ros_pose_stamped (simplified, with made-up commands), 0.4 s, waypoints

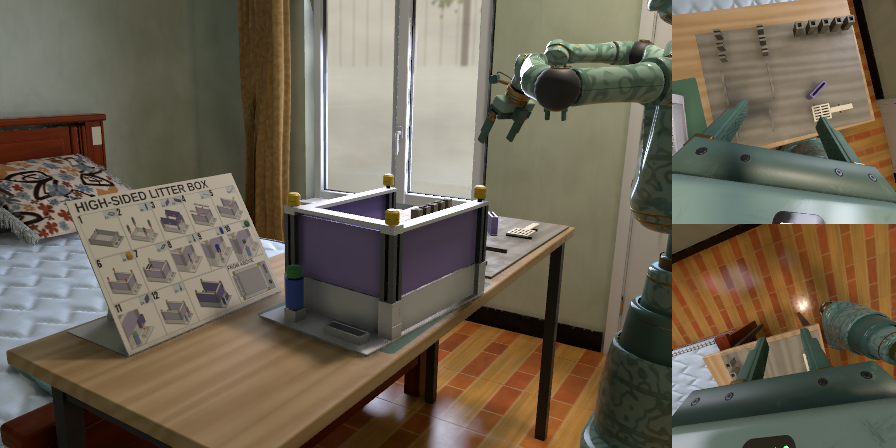R 464 -333 1135, -1 -17 -98, -100 9 0, 45. L 474 194 1105, 45 -21 -87, -42 -91 -1, 96. Base. Camera -122 1835 1265, 55 -80 -23, -82 -57 0
right_pose: {position: {x: 0.4640, y: -0.3334, z: 1.1347}, orientation: {x: 0.672, y: -0.735, z: 0.060, w: 0.064}}
right_gripper: {position: 0.0453}
left_pose: {position: {x: 0.4738, y: 0.1943, z: 1.1053}, orientation: {x: 0.943, y: -0.210, z: 0.252, w: 0.053}}
left_gripper: {position: 0.0958}
base: {forward: 0.0000, left: 0.0000, turn_left: 0.000}

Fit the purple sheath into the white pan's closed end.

right_pose: {position: {x: 0.4640, y: -0.3335, z: 1.1347}, orientation: {x: 0.672, y: -0.735, z: 0.060, w: 0.064}}
left_pose: {position: {x: 0.4939, y: 0.1379, z: 1.0531}, orientation: {x: 0.963, y: -0.086, z: 0.255, w: 0.021}}
left_gripper: {position: 0.0998}
base: {forward: 0.0001, left: -0.0001, turn_left: 0.000}
